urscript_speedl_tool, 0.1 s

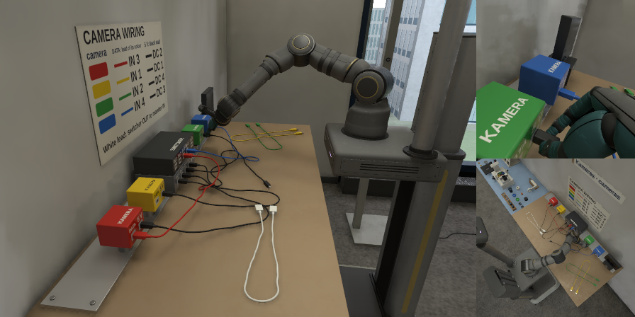R -117 428 1195, -51 85 16, 18 -7 98, 0, tips 12 32 104, 13 50 106, 5 38 53. Base. Camera 495, 0 41 91, 100 -1 0

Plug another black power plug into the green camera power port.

speedl(in_tool([-0.010, 0.007, -0.011, 0.09, 0.05, -0.14]), a=5)
rq_move(253)
set_thumb([0.000, 0.000, 0.000])
set_index([0.000, 0.000, 0.000])
set_middle([0.000, 0.000, 0.000])
set_base([0.000, 0.000, 0.00])
